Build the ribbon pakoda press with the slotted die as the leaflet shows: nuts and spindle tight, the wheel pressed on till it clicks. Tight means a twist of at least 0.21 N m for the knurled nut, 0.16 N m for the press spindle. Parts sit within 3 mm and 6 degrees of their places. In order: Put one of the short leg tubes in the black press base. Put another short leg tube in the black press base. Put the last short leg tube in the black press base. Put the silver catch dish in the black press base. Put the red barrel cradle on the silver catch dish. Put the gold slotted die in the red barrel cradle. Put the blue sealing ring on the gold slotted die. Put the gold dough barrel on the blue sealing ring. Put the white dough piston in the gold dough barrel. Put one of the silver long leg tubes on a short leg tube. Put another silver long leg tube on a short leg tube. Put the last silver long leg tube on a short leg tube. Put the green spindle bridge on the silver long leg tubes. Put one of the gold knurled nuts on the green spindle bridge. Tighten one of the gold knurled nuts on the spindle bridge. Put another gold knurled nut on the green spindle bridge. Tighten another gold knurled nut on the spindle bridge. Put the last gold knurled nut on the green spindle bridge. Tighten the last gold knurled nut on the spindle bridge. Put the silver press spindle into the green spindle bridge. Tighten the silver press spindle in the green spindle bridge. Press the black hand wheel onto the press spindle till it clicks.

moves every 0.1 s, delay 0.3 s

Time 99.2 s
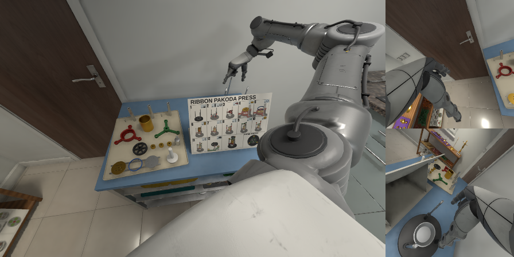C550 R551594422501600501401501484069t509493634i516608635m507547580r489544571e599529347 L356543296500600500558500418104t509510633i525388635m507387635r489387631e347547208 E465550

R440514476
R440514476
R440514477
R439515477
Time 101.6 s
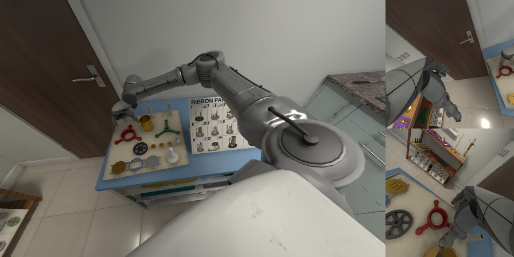C550 R403634368501600499402501481068t509494634i516608635m507547580r489544571e509559364 L357544295500600500558500418104t509510633i525388635m507387635r489387631e348547208 E465550

R502510500
hold
hold
hold
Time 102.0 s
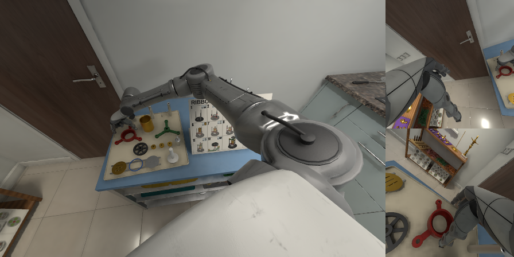C550 R400644367500600499402500481068t509494634i516608635m507547580r489544571e506565362 L357544295500600500558500418104t509510633i525388635m507387635r489387631e348547208 E465550

hold
hold
R503499500
R504499501
hold
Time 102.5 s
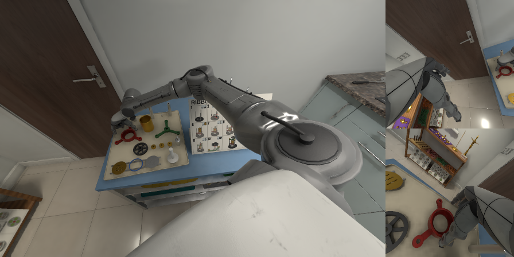C550 R399645367500600500402500481068t509494634i516608635m507547580r489544571e506565362 L357544295500600500558500418104t509510633i525388635m507387635r489387631e348547208 E465550

hold
hold
Re493494500
Re490484500
R501498499e486479499
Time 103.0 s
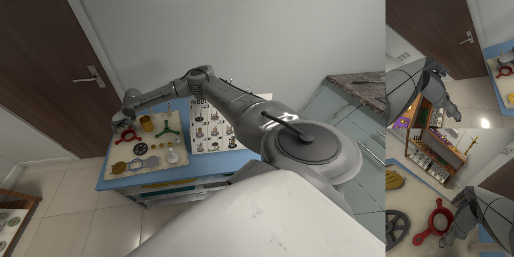C550 R400645367500600500402500482068t509494634i516608635m507547580r489544571e507565362 L357544295500600500558500418104t509510633i525388635m507387635r489387631e348547208 E465550

Re486476497
R502499499e488485497
Re493495498
hold
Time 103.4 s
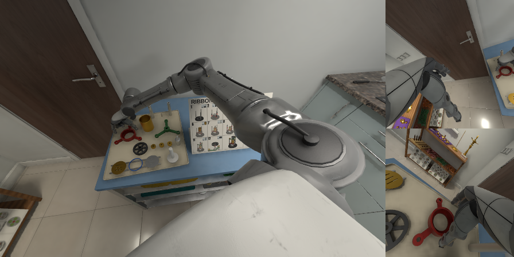C550 R400644367500600500402500481068t509494634i516608635m507547580r489544571e503555362 L357543295500600500558500418104t509510633i525388635m507387635r489387631e348546208 E465550

hold
hold
hold
R502506498500499500500
